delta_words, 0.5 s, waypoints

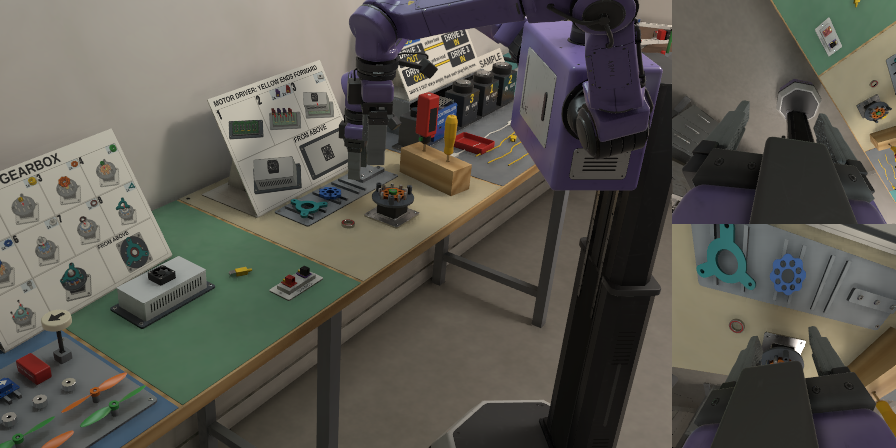R 68 791 1736, 0 100 0, 24 0 97, 68. L 74 521 1237, 0 100 0, -4 0 100, 94. Base. Camera 895, 1 48 88, 100 -2 0

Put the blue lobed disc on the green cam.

R left 64 down 42 away 35 cw 8 L right 0
